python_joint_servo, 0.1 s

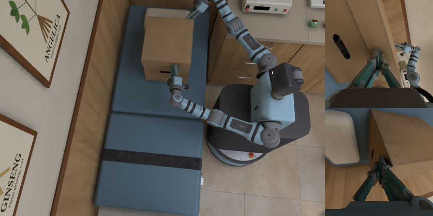R joints 83 52 34 46 -105 -40, 494 -543 857, 56 30 -77, -19 95 24, 0. L joints 67 -21 35 64 -71 -2, 551 -194 835, 10 -98 -20, -33 -22 92, 0. Torso joints 70. Camera 523 546 2211, 5 -33 -94, -99 -10 -2
right.servo_j([1.447, 0.911, 0.592, 0.809, -1.834, -0.698])
right.gripper.move(0.000)
left.servo_j([1.161, -0.367, 0.614, 1.125, -1.233, -0.042])
left.gripper.move(0.000)
torso.move(0.070)

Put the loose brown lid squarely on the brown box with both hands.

right.servo_j([1.465, 0.899, 0.550, 0.798, -1.830, -0.708])
left.servo_j([1.174, -0.382, 0.597, 1.109, -1.224, -0.030])
